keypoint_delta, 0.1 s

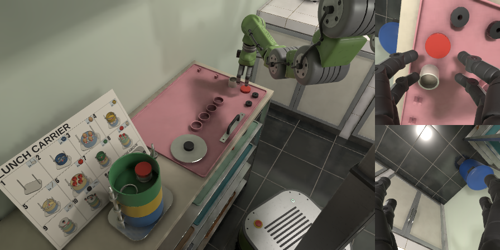R 678 658 1163, 0 100 0, -99 0 -12, 126, tips 18 -74 147, 18 74 147, -18 74 147, -18 -74 147. L 260 786 1058, 0 100 0, -32 0 -95, 54, tips 18 35 147, 18 -35 146, -18 -35 147, -18 35 147. Base. Camera 859, 0 72 69, 100 0 0

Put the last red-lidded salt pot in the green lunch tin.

R500500500500500500500500500i500500500m500500500r500500500 L500506500498499497503500505t500500500i500500500m500500500r500500500 B500500500
